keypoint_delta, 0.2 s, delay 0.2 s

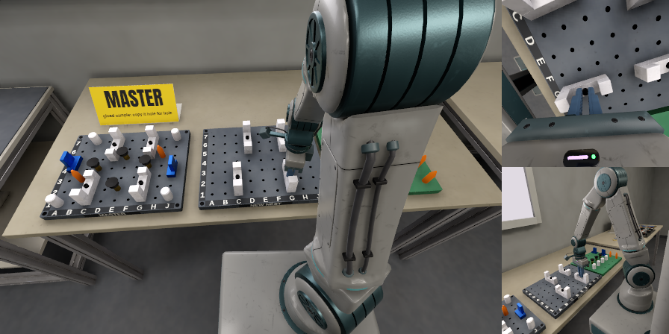R 120 582 401, -1 100 0, 16 0 99, 10. Base. Head -1 54. Camera 644, 0 81 58, 100 0 0

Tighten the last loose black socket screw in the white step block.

R500500501488500519512500481 B500500500 E499500
